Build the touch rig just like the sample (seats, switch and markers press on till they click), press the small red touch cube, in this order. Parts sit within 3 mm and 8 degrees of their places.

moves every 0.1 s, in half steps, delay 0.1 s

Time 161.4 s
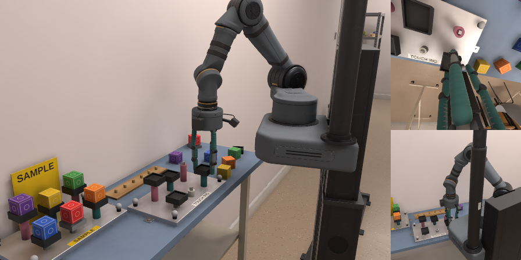C517 R511616527500600500452500588056e539492541

R500518500
R500518500e484506494
R500518500e480508493
hold
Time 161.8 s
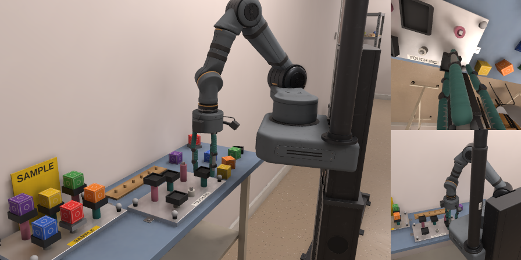C517 R511617527499600498452501588056e537492541

hold
R500506500
R500498500
R500496500
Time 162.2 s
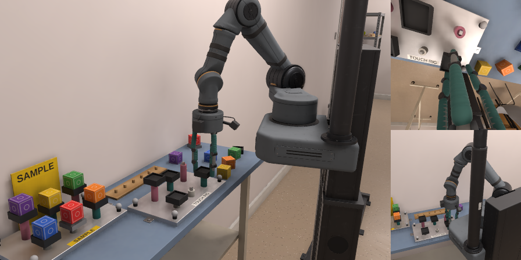C517 R511617527500600500452500588056e537492540

hold
R500496500
hold
hold
R500498500
R500500500500500500511
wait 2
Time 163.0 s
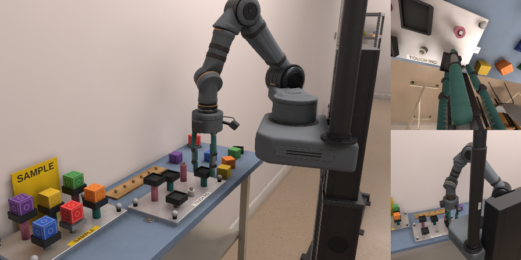C517 R511617527500600500452500588056e537492540

hold
hold
hold
hold
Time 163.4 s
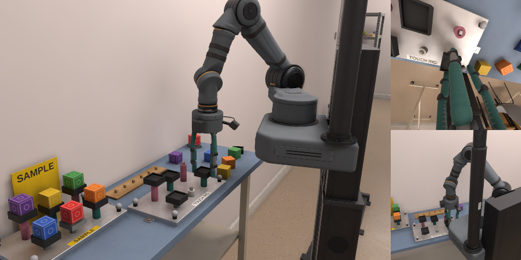C517 R511617527500600500452500588067e537492540

hold
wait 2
R500482500500500500503
R499462507
R498454536
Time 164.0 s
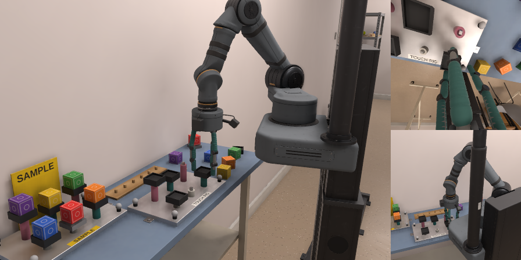C517 R511613528500600500452500588070e539489542

R496456565
R494472588
R493488598
R492498603501498498500
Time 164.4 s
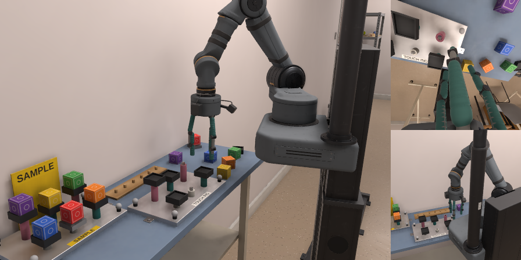C517 R509606548500600499451501587070e544485553

R492502603
R492502603
R492500603
R492500603e509514550
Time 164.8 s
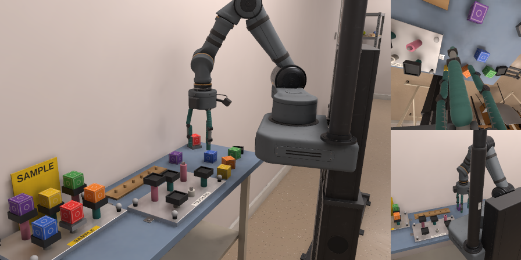C517 R507606570501600498451502587070e543486565

R492502603e505518549
R494502604502498501500
R492502603
R492500603
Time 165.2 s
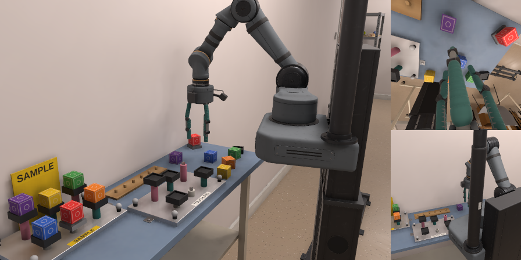C517 R506607589500600498450502586070e543490577

R492500603
R492500603
R491502601
R492510597
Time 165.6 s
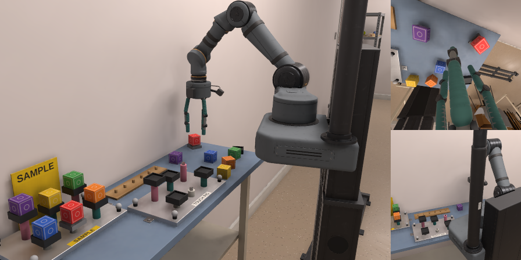C517 R504607611500600498450502586070e542494589

R493518587
R494528558
R497534527504498501500
R499524507
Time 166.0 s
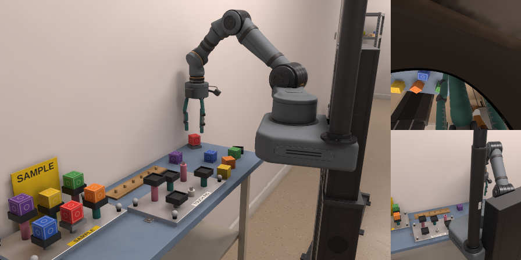C517 R503612625500600498449501586070e538501597

R498510499
hold
hold
R500500500
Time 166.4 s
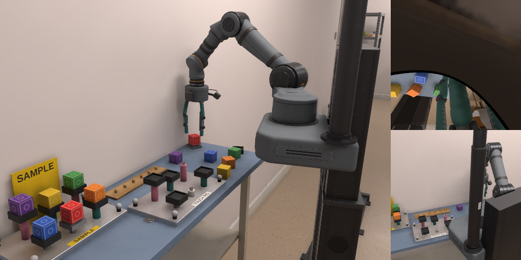C517 R502614625499600500449500586070e538502597

hold
R500504500
R500520500
R500538500
R500560500
